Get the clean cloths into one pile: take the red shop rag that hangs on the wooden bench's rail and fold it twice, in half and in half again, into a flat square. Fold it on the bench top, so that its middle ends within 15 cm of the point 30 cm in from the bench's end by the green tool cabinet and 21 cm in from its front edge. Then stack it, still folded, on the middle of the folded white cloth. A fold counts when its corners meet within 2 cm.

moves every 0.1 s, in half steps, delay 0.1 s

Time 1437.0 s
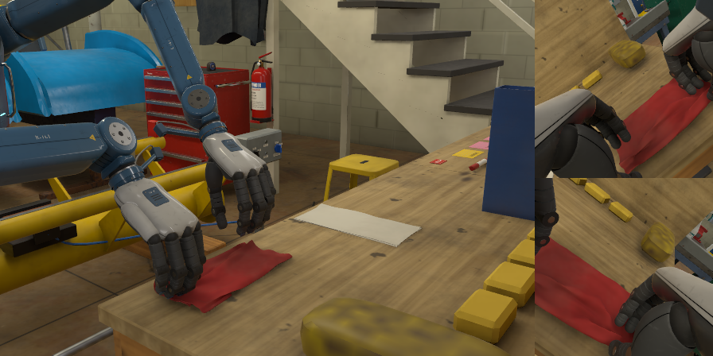C515 R455613484502600502581499442024t521544676i529589678m506590677r482586673l461588655e362536410 L480602531503599489431510572050t521469677i530398678m506398678r482397673l461394655e409468622

Rr500499500l500499500
Rm500499500r500498500 Le506514502
Rl500499500
Rl500499500
Ri501500500 L499496502
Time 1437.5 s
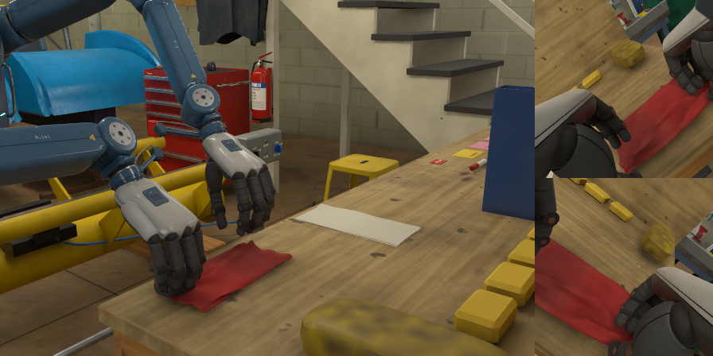C515 R455613484502600502581499442024t521544677i529589678m506589677r482584673l461587655e362537410 L480602531503599489431510572050t521469677i530398678m506398678r482397673l461394655e409469624

Le506512499
hold
hold
hold
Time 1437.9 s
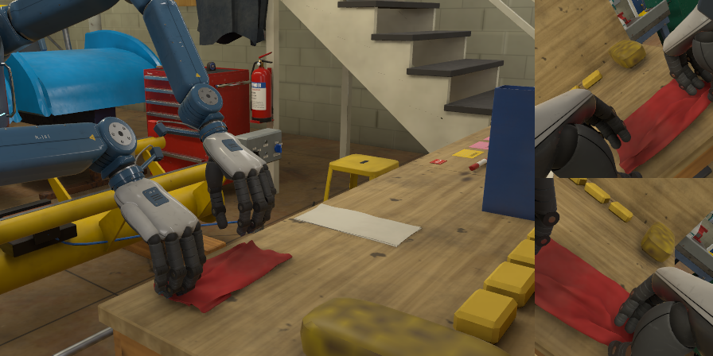C515 R455613484502600502581499442024t521544677i530589678m506589677r482584673l461587655e362536410 L480602531503599489431510572050t521469677i530398678m506398678r482397673l461394655e410469625

Le506514502
hold
Le506516505
hold
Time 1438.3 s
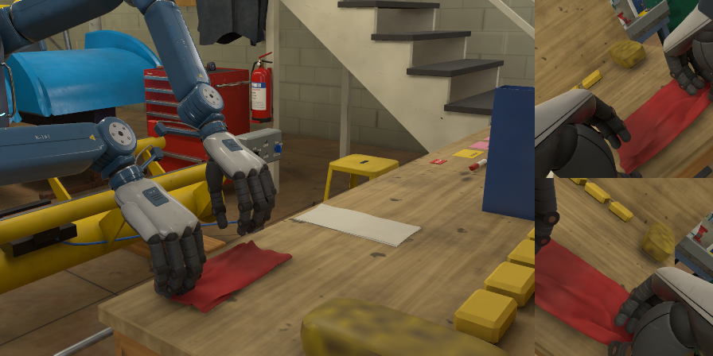C515 R455613484502600502581499442024t521544677i530589678m506589677r482584673l461587655e361536410 L480602531503599490431510572050t521469677i530398678m506398678r482397673l461394655e411471628

Le509520511
Le513528519
Le512530524
Le515538528
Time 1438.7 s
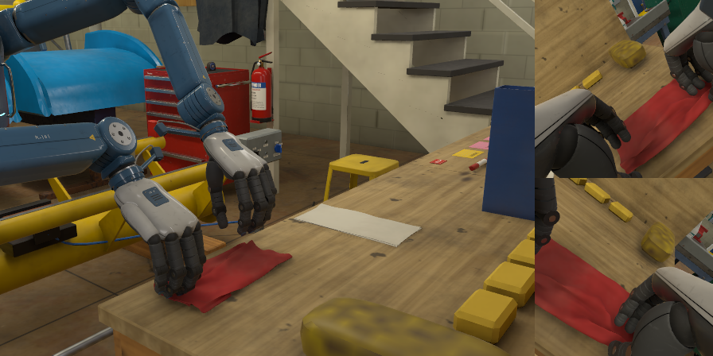C515 R455613484502600502581499442024t521544677i530589678m506589677r482584673l461587655e361536410 L480601531503599490431509572050t521469677i530398678m506398678r482397673l461394655e413475634

Le515544533
Le515550533
Le515556538
Le514560535
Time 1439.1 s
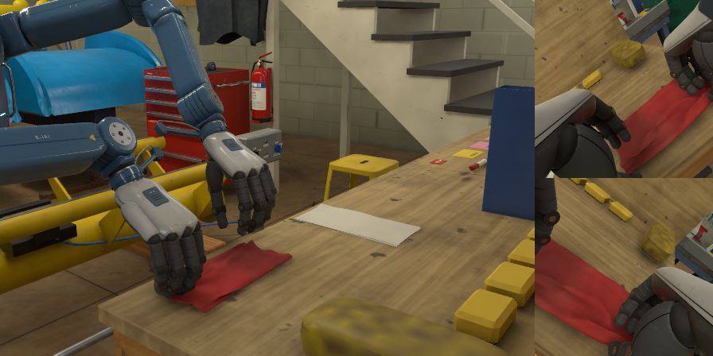C515 R455613484502600502581499442024t521544677i530589678m506589677r482584673l461587655e361536410 L480602531503599490431509572050t521469677i530398678m506398678r482397673l461394655e416483642

L497498500e511562535
Le510566534
Le507570535
Le505570531
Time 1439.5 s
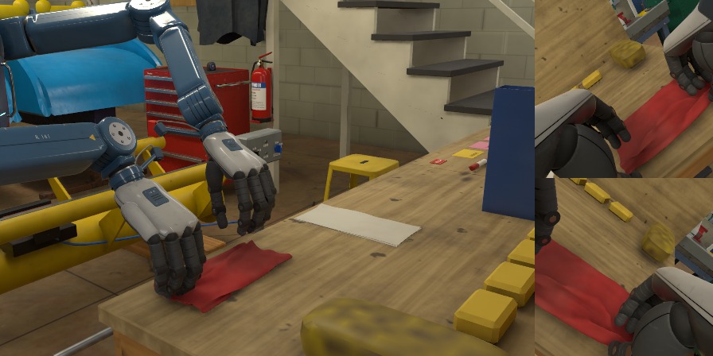C515 R455613484502600502581499442024t521544677i530589678m506589677r482584673l461587655e361536410 L480601531503599490431509572050t521469677i530398678m506398678r482397673l461394655e418495651

Le503570527
Le501570523
Re503506502 Le499572519
Le498572513
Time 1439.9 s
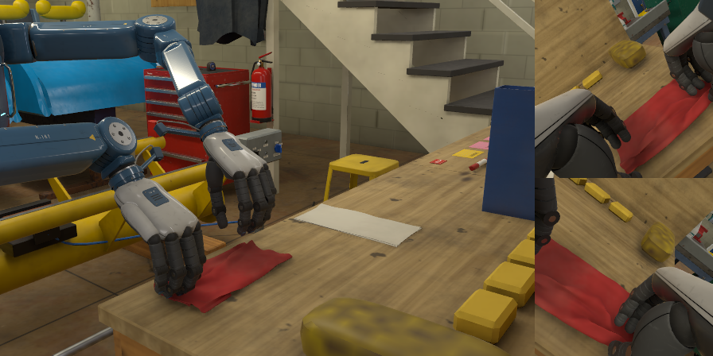C515 R455613484502600502581499442024t521544677i530589678m506589677r482584673l461587655e361536410 L480602531503599490431509572050t521469677i530398678m506398678r482397673l461394655e419510658

L498498503498500499500e496570512
Re506496502 L496500502e494574508
Le491576506
Le490574500
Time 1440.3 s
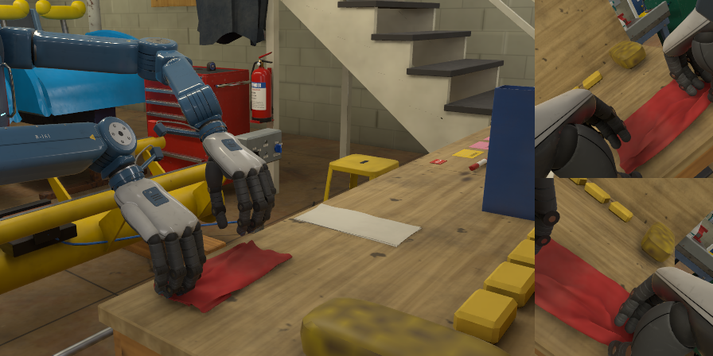C515 R455613484502600502581499442024t521544677i530589678m506589677r482584673l461587655e362536410 L480602531503599489431510572050t521469677i530398678m506398678r482397673l461394655e418524662

Le489572495
Rt500499500r500501500l500501500 L499498502t500502500i500497500m500498500r500497500l500498500e490562490
R498496503t500491500i500509501m500509501r500511501l499510501 L500498503502502501500t500506500i500494500m500494500r500494500l500494500e496532485
R496492502t500480500i500521501m500518501r500522501l498521501 L500498503505504504500t500508500i500492500m500492500r500492500l500492500
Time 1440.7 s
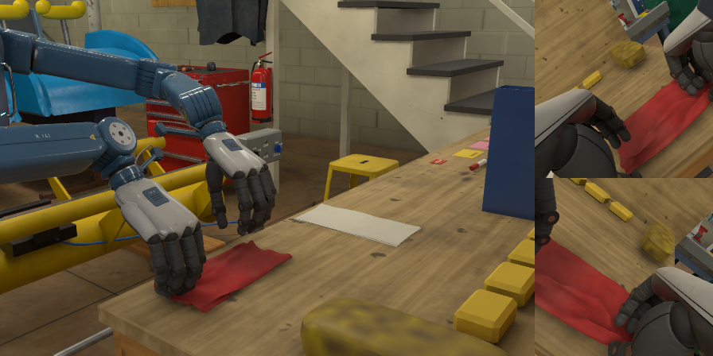C515 R455613484502600502581499442024t521544677i530589678m506589677r482585673l461587655e362535410 L480602531503599489431510572052t521470677i530396678m505397678r482396673l461393655e415539663

R497486500500498500500t500475500i500523501m500525501r500528500l498527500 L505496504507506507500i500495500
R498478499i500518500l500523499 L509496501507506507500
R498470499500496500500m500510499r500512499l502513499 L515496493506506505500
R500466497500492500500 L518498486505504504500
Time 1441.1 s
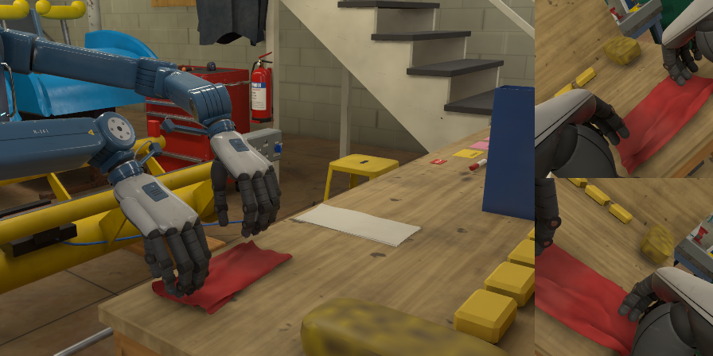C515 R455610484502600502582499443074t521519677i530614679m506614678r482613673l459617656e361534410 L481602531497600494434503575066t521477677i530390678m505390678r482389673l461386655e416538659

R506466492501492498500m500501500 L521498481
R512472487500494497500 L520500480
R518482481501496498500 L519502484
R524492478 L514502488
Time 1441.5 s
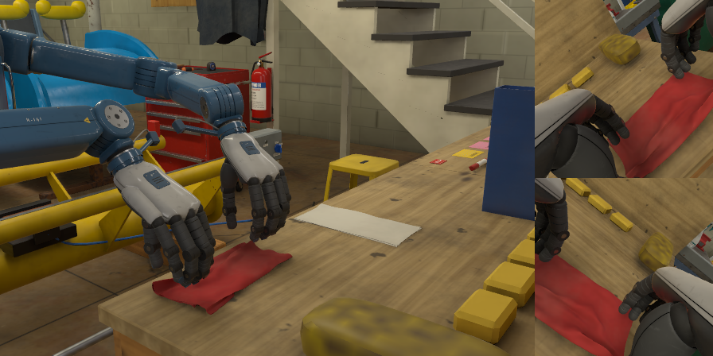C515 R457604481503600502585499447078t521517677i530616679m506616678r482617673l461620655e359531408 L486602527495600496435500576066t521477677i530390678m505390678r482389673l461386655e417537651

R526498474 L511502491
R525498476498500499500 L509502491
R517498483 L506500495
R509498491 L504498498
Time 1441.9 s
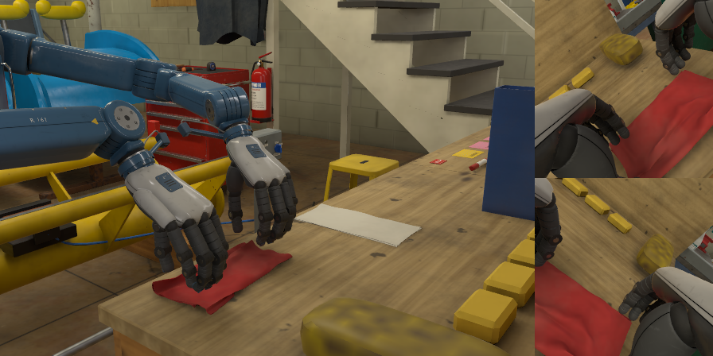C515 R463604476502600502585499448078t521517677i530616679m506616678r482617673l461620655e358530408 L489603525495600496435500576066t521477677i530390678m505390678r482389673l461386655e417538647

R502498497
R500496500
L496498502
hold
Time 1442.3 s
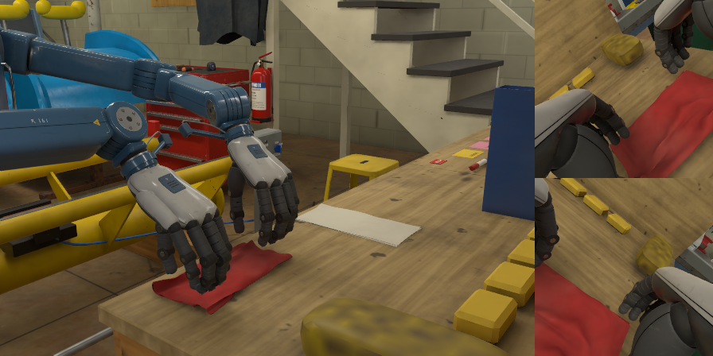C515 R464604475503600502585499448078t521517677i530616679m506616678r482617673l461620655e358530408 L490603524496600496435501576066t521477677i530390678m505390678r482389673l461386655e417538646

hold
R499502502 L497500500
R499506502t500496500i500504500m500504500r500504500l500504500 L497504500
R500512500502500501500 L498510503
R503516500 L498514503
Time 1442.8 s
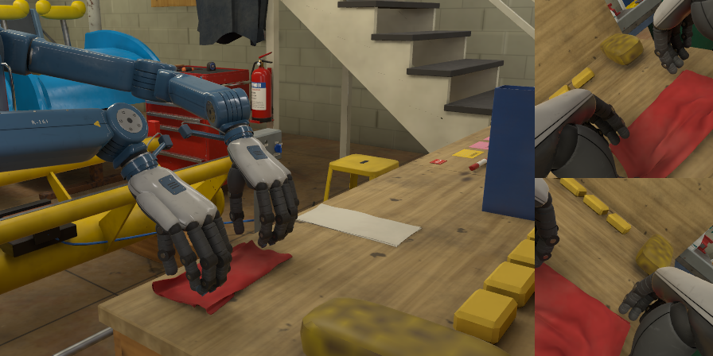C515 R465605475503600502585499448079t521516677i530616679m506617678r482617673l461621655e358531408 L490604524496600496435501576066t521477677i530390678m505390678r482389673l461386655e417538646

R503518500 L497516500e499506487
R501520498500500500500 L497516500
R500518500 L499514502
R499514502500500500500 L498514503
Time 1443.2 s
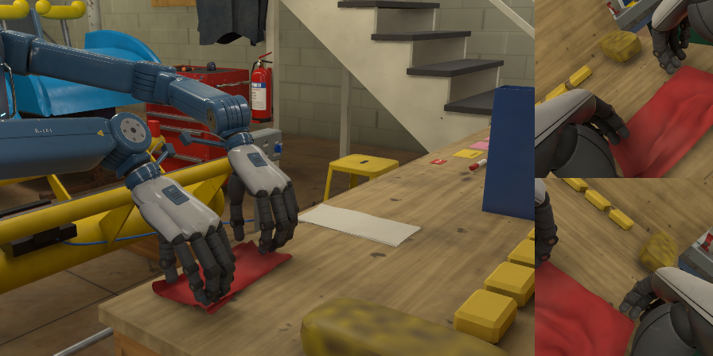C515 R466609474502600503585500448085t521513677i530619679m506620678r482620673l461624655e359532408 L490608524496600496435501576066t521477677i530390678m505390678r482389673l461386655e417539645

R498512503 L496512502
R495510504 L496510502
R495506504 L497508500
R496506502 L499504502
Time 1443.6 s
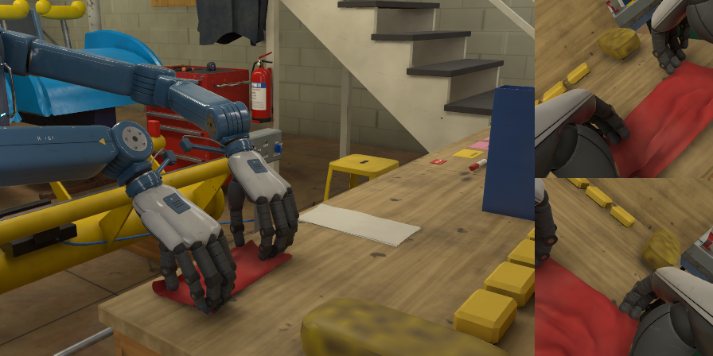C515 R466612474502600503585500448085t521513677i530619679m506620678r482620673l461624655e359533409 L490612524496600496435501576066t521477677i530390678m505390678r482389673l461386655e417541645

hold
hold
R495504504t500502500m500498501r500498500l500499500 L495502504i500499500
R492504504t500506500i500496500m500495501r500495500l500496500 L494504505t500504500i500495500m500495500r500496500l500496500
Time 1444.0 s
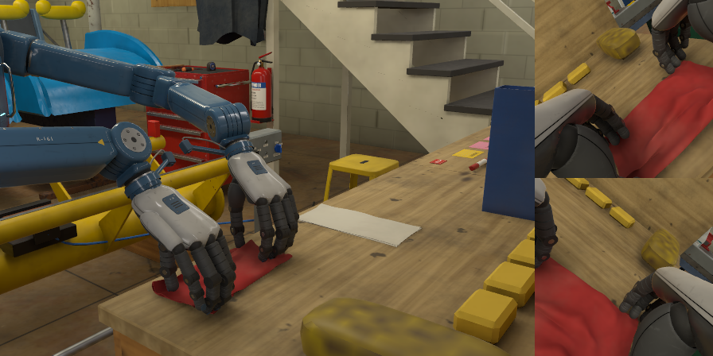C515 R466613474503600503585499448086t521513677i530619679m506620678r482620673l461624655e359534409 L490612524496600496435501576066t521477677i530390678m506390678r482389673l461386655e416542645

R491504506t500509500i500493499m500491500r500492500l500493500 L493504507t500508500i500492500m500491500r500492500l500492500
R490506507t500511500i500490499m500488500r500490500l500491500 L493504510t500510500i500490500m500486500r500490500l500490500
R491506506t500504500i499498500m500499500r500496500l500495500 L494504508t500511499i500492500m501485500r500492500l501495500
R492504504t501515499i499494500m500497500r500497500l500496500 L494502508t501509499m501488500
